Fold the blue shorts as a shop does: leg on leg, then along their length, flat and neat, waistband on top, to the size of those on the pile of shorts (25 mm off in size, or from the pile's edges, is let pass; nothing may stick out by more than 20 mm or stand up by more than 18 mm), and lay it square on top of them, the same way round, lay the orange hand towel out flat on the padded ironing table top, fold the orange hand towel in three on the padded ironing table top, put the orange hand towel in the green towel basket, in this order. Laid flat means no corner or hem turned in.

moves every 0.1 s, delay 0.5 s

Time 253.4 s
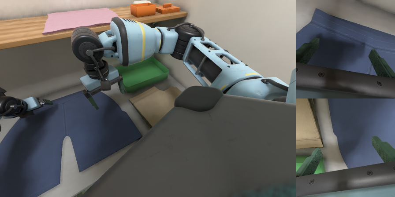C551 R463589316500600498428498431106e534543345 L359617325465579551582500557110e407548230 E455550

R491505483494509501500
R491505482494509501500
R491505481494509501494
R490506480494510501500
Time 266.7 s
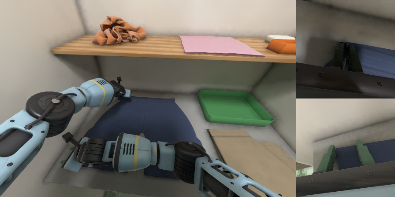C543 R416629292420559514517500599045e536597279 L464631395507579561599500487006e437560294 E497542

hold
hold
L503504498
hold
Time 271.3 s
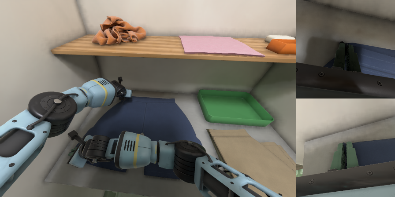C543 R416632296419558513516500599007e536597279 L465631395507579562599501488006e438560294 E497542

R502503503 L502504499
R502501503 L502503499
R502498503 L501502499500501499500
R502496502 L501500499e494502500
R503494501 L502499499
R503494500499500499500 L501499499
R504494500 L501498500
R504493499 L501497500
R505493500 L501496500501500500500
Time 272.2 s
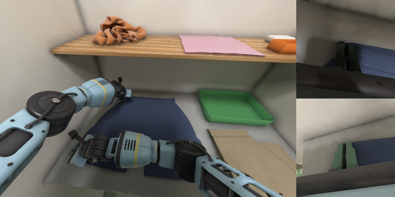C543 R417631296420559513516500599005e537597279 L465631395508578562599500487006e437560293 E497542

R505493499 L501496500
R506492499 L501496500
R506492500 L501496500
R507492500 L502496500501500499500
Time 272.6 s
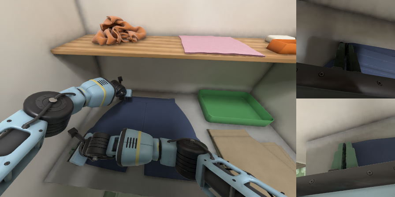C543 R418628296421559513516500599005e538596281 L466630395508578561599500487006e436559293 E497542

R507491499500501500500 L503496500501501499500
R508490499 L503495500501501500500e495498499
R510490499 L503494499502501500500e493499501
R511490499 L504494499502501499500e494496500
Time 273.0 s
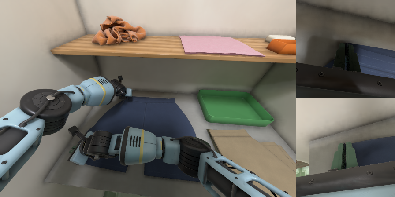C543 R421625296421559513516500599005e541596282 L466628395508578562599500487006e436557294 E497542

R512489499500500501500 L505493500502502499500
R514489499500501501500 L507494499502502500500
R516489499500501501500 L507493499502502500500
R516489498 L507493499502502499500
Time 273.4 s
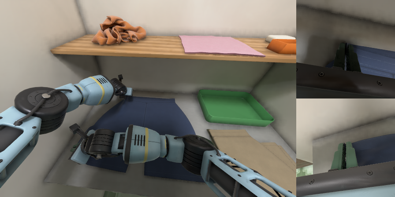C543 R425620296421559514517500598005e544595284 L467626394510576564599500486006e433556293 E497542

R517489498500501501500 L507494499503502499500
R518488498 L509494500503502499500e498499500
R519489498 L510494499502503500500e497502500
R519489499500501501500 L509495499502502500500
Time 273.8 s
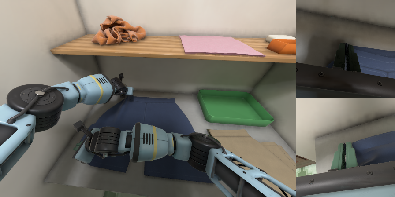C543 R431615295420558515518500598005e550596285 L470623394512574566599499483006e432553294 E497542

R519490498 L508495500503502499500
R519490498e517496504 L509496500503503499500
R518489499500501500500e516494504 L508497499502502500500
R518490499 L510497499502502499500
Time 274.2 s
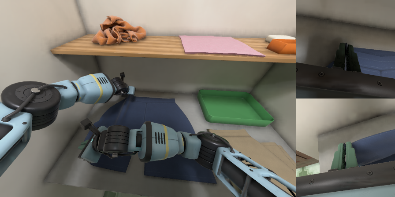C543 R439610295420557516519500598005e558596287 L474620394515572568598499479006e431552293 E497542

R519491498500501499500 L510497499502502499500
R519492498 L510498499502502500500
R518491499 L510497499502502500500
R519491499500501499500 L510497499
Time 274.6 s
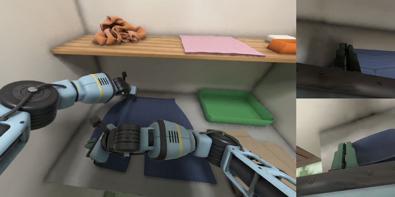C543 R447605294419557517521500598005e565595288 L477618394517569570597500476006e431551294 E497542

R519492498 L510498499501502499500
R518493498499500499500 L510498499
R518492498499501498500 L509498499501501500500
R518492498 L509498499502501500500
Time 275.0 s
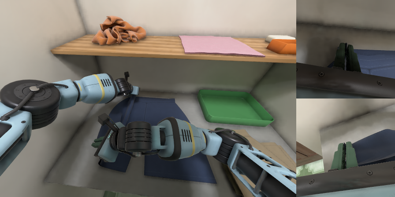C543 R456601294420557518522500598005e572594289 L482617393520567572596500473006e432551294 E497542

R518494499e516493501 L510499499502502499500
R517494499500500499500 L510499499
R517493498 L509498500501501500500
R517493499499501499500 L509498499501502500500
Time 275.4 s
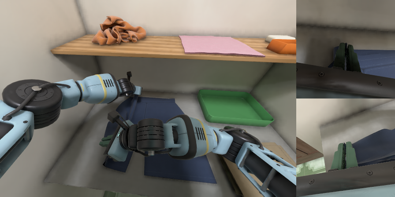C543 R464598293422559519523500597005e579592289 L486616393522566572596499471006e434550294 E497542

R516495498499501498500 L509499499
R515495499 L509500499501501499500
R514495499 L509500500
R514496499 L508500500501501500500
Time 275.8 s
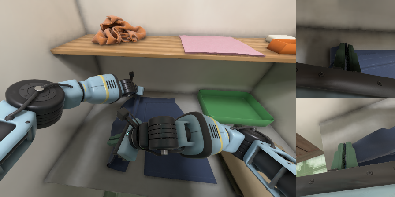C543 R472594292422560519524500597005e586589289 L490615392524564573595499469006e436551294 E497542

R514496498500500499500 L508499500501501500500
R512496499500501499500 L507499499501501500500
R510497499 L506499499
R506498499
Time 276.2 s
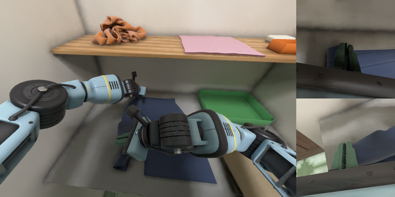C543 R479592292424561519525500597005e592587289 L494615392526563573595499468006e438551294 E497542

hold
hold
hold
hold
